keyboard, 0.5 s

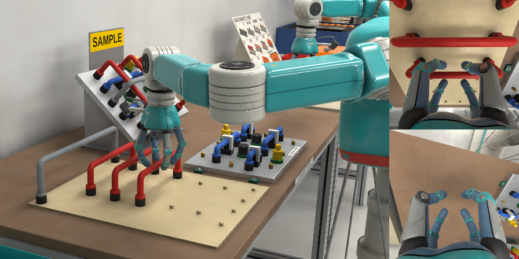R 349 324 1771, 0 100 0, -83 0 -55, 41, tips 0 -27 123, 27 0 124, 0 27 123, -27 0 123. L -62 408 1174, 0 100 0, -36 0 93, 41, tips 0 27 123, 28 0 123, 0 -28 123, -28 0 123. Base. Camera 477, 1 27 96, 100 -3 0

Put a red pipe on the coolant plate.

L> a1 f1 x37 thumb 0 -19 -6 index -24 0 -9 middle 0 24 -9 ring 23 0 -8
